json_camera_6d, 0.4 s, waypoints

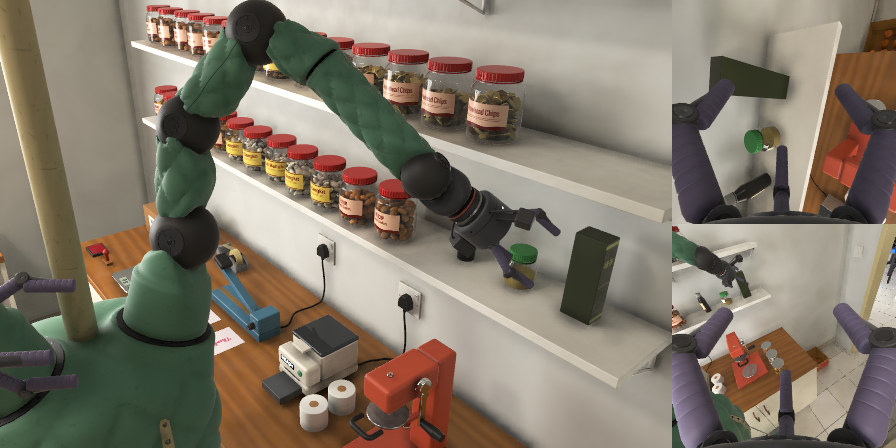R -263 115 571, 98 -1 19, 19 6 -98, 102. L 330 59 968, 78 55 29, -26 71 -65, 102. Camera 632, 0 -90 -43
{"right": {"position": [-0.263, 0.115, 0.571], "rotation": [0.002, -0.998, -0.060, 0.194, 0.059, -0.979], "gripper": 0.102}, "left": {"position": [0.330, 0.059, 0.968], "rotation": [0.566, -0.438, -0.698, -0.258, 0.711, -0.655], "gripper": 0.102}}

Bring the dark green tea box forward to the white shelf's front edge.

{"right": {"position": [-0.263, 0.115, 0.571], "rotation": [0.001, -0.998, -0.060, 0.194, 0.059, -0.979], "gripper": 0.102}, "left": {"position": [0.378, 0.062, 0.978], "rotation": [0.575, -0.571, -0.585, 0.222, 0.798, -0.561], "gripper": 0.102}}
